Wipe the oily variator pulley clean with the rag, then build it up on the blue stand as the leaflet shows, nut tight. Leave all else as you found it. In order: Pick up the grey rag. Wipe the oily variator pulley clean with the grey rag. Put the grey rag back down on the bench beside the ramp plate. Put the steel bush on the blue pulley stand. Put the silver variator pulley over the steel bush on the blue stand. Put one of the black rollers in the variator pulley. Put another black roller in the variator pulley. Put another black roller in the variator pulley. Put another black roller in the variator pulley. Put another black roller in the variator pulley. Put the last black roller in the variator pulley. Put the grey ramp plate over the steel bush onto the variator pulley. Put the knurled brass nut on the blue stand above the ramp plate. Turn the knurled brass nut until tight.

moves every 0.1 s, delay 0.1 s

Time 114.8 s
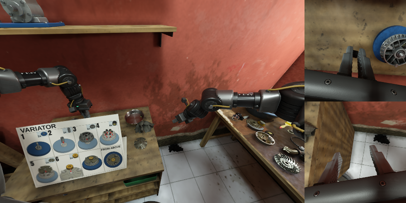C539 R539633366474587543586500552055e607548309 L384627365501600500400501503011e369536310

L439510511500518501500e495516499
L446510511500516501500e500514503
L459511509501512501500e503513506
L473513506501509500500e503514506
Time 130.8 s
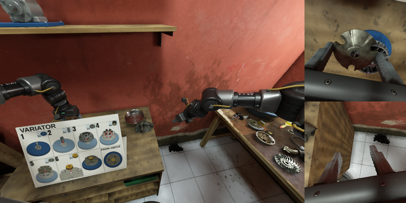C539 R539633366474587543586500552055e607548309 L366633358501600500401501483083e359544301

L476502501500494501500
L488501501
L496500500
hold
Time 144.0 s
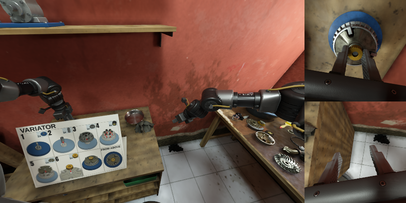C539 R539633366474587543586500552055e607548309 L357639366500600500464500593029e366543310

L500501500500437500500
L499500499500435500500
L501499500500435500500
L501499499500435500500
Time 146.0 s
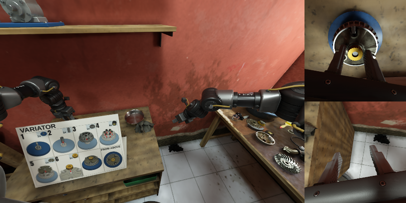C539 R539633366474587543586500552055e607548309 L358639366500600500599500512036e364552308

L500500499500435500500
L500499500500443500465
L500500500500484500500e499499500
L500500500500531500500
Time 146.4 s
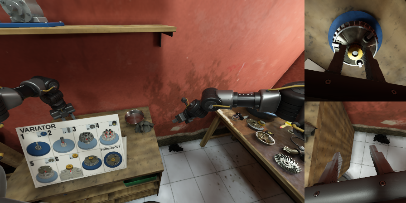C539 R539633366474587543586500552055e607548309 L357639366500600500571500571028e364553308

L500500500500559500500
L500500500500565500500
L501500500500565500500
L501500500500565500500e502489501
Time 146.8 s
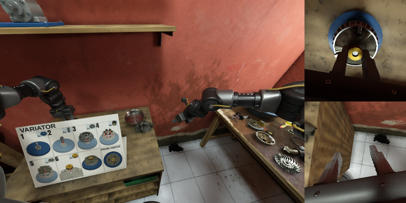C539 R539633366474587543586500552055e607548309 L357639366500600500600500494026e364551308

L501500500500565500500
L501500500500566500500
L501500500500565500500e501500501
L501500500500565500500
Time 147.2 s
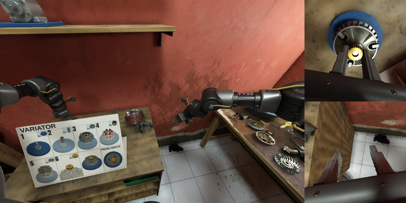C539 R539633366474587543586500552055e607548309 L357639366500600500558500418026e364548308

L501500500500565500500e500502500
L501500500500565500500
L502500500500566500500e500501500
L502500500500566500500
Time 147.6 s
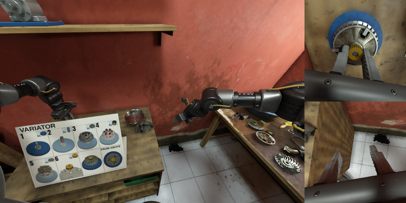C539 R539632366474587543586500552055e607547309 L357638366500600500472500404026e365547308

L502500499500565500500e500501500
L501500499500565500500e498504499
L501500499500565500500
L501500499500565500500e501501501
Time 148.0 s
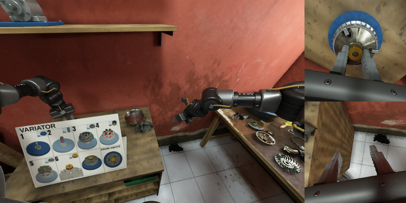C539 R539633366474587543586500552055e607548309 L357639366500600500407500462026e365548308

L501500499500565500500
L501500499500565500500e500501500
L501500499500566500500e498503499
L501500499500565500500
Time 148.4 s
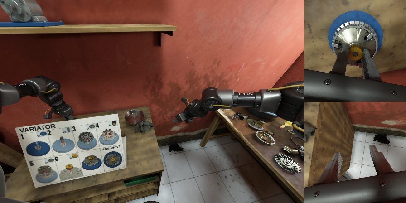C539 R539633366474587543586500552055e607548309 L357639366500600500413500549026e365548308

L501500499500564500500e500500500
L501500499500561500500
L500500499500540500500
L500500499500517500500
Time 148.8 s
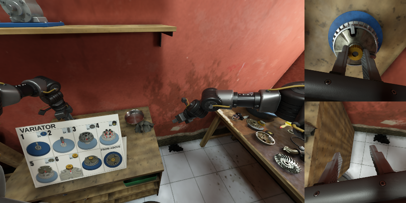C539 R539633366474587543586500552055e607548309 L357639366500600500472500596026e365547308

hold
hold
L500500500500475500515
L500500500500450500509
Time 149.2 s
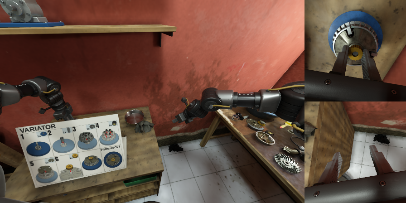C539 R539633366474587543586500552055e607548309 L357639366500600500465500594026e365548309

L500500500500436500500
L500500499500435500500
L500499499500435500500
L500499499500435500500
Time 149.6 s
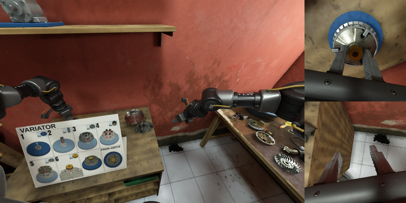C539 R539633366474587543586500552055e607548309 L357639366500600500405500532035e364552308

L501499500500435500500e498500499
L500500500500436500500
L501499501500436500500e499498500
L500500500500435500500
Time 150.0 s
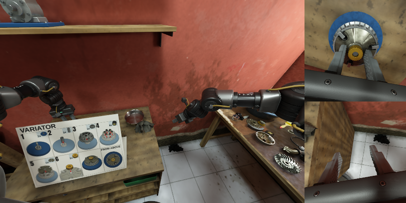C539 R539633366474587543586500552055e607548309 L357639366500600500416500446035e364552308

L500499500500435500500e499499499
L500500499500435500500
L501499500500435500500e500498500
L500500500500435500500
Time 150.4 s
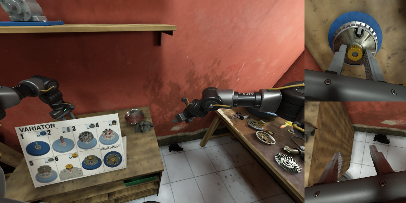C539 R539632366474587543586500552055e607547309 L358638366500600500489500401035e363552307

L500500500500434500500e501498501
L500501499500434500500
L500499500500435500500e502498500
L500500499500436499500e502498500
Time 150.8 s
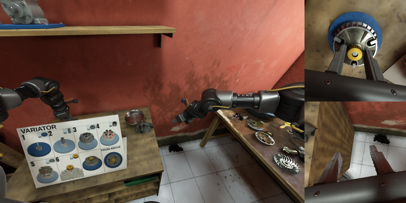C539 R539634366474587543586500552055e607548309 L357640366500600500572501431035e363553307

L501499500500436499500
L500499500500435500500e500498501
L499501499500434500500
L500499501500435500500e501498501
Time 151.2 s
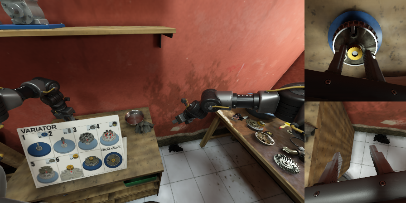C539 R539634366474587543586500552055e607549309 L357640366500600500599500512035e364553308

L500500500500435500500
L501499500500443500465
L500500499500485500500
L500500500500531500500e500494500
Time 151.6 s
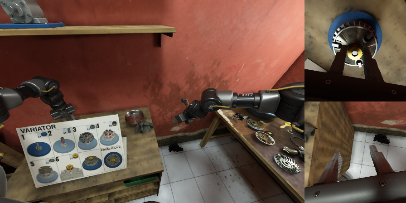C539 R539634366474587543586500552055e607548309 L357640366500600500571500571027e364554308

L500500500500559500500
L500500500500565500500
L501500500500565500500
L501500500500565500500e502490501
